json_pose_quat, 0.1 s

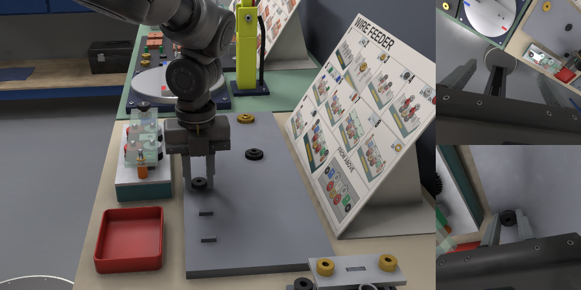R 439 -404 34, 1 1 -100, 96 -28 0, 28. L 457 -10 447, 0 0 -100, 0 -100 0, 110. Camera 196 -1110 504, 33 82 -47, 93 -38 -2
{"right": {"position": [0.439, -0.404, 0.034], "rotation": [0.002, -0.799, -0.602, -0.005], "gripper": 0.028}, "left": {"position": [0.457, -0.010, 0.447], "rotation": [0.000, -1.000, 0.000, 0.000], "gripper": 0.110}}

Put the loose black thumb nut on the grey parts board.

{"right": {"position": [0.439, -0.404, 0.032], "gripper": 0.019}}
